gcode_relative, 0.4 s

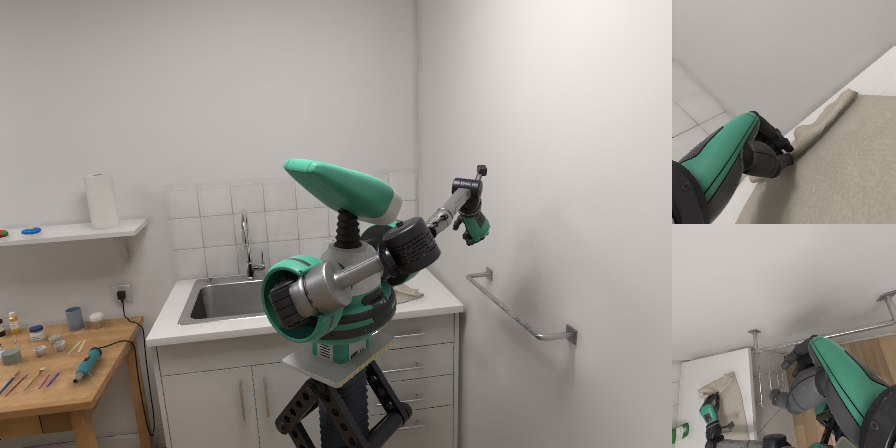R 180 352 1310, -71 45 -54, 70 38 -60, 21, tips 15 22 124, 15 72 125, 6 44 74, -10 40 66, -22 39 60. L -296 697 935, 17 67 -72, -38 -62 -68, 0, tips 15 -39 125, 21 -54 126, 2 -49 126, -13 -47 122, -28 -49 109. Camera 705 -942 1689, -59 77 -24, 80 60 -5

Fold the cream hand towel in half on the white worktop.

T1 G91 G1 X0.0 Y0.0 Z0.0 A0.0 B0.0 C0.0 S20.8
T2 G91 G1 X-34.5 Y-55.0 Z0.0 A0.0 B0.0 C0.0 S0.1
